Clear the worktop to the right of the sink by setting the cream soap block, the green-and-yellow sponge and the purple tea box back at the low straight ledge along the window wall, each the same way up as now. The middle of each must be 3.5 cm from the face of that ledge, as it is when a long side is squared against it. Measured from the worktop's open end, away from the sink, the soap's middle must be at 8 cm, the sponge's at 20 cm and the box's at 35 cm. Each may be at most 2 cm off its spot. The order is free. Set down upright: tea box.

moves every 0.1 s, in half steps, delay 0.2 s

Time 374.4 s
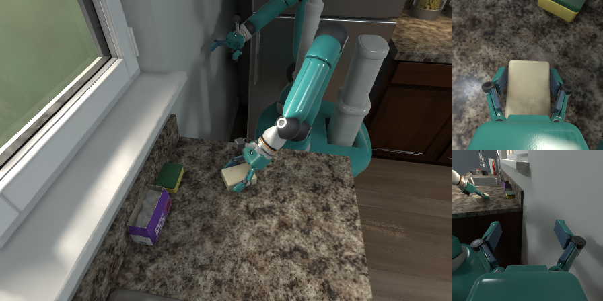C546 R495634521448507415415489551096e586592568 L502668381432569477468500595076e575588444

hold
hold
L500494500
L500484500
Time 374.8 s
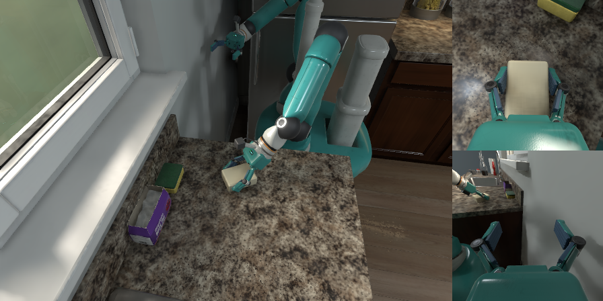C546 R495634521448507415415489551096e586592568 L501668381432569477468500595070e575588444

L500472500
L501464502
L503460501
L502470499
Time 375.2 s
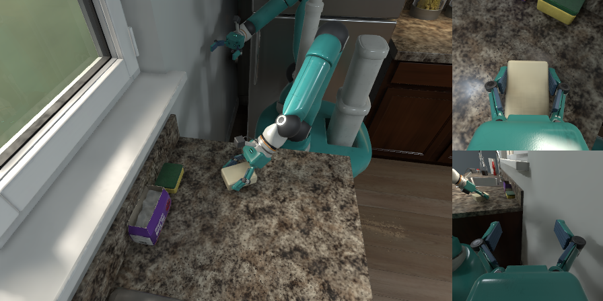C546 R495634521448507415415489551096e586592568 L501665382432569477468500595070e577588446

hold
hold
hold
L481492521504494514500
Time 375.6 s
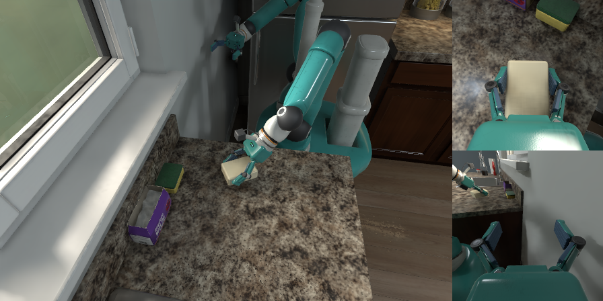C546 R495634521448507415415489551096e586592568 L501660382432569477468500595070e578588448

L460488539507488525500
L448488531506480524500
L442488512501478517500
L449488503496480511500
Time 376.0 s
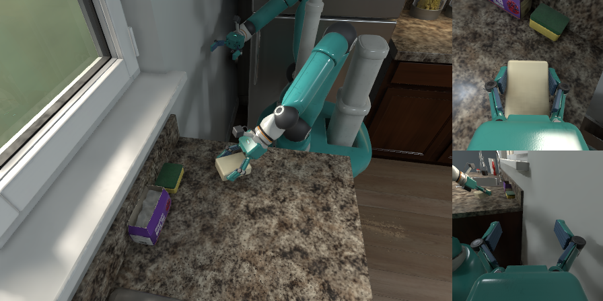C546 R495634521448507415415489551096e586592568 L494659387425561473461492592070e586590444

L468496507498484501500
Re500500500 L481498512500486496500e507508451
L480496515499484494500
L475500524498480490500
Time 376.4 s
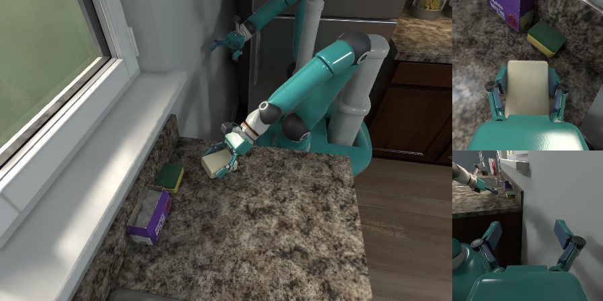C546 R495634521448507415415489552096e586591569 L487659388427558464451492587070e588590433

L466494532498474486500
L453498538502470484500
L449500544506470484500
L458502544506468489500
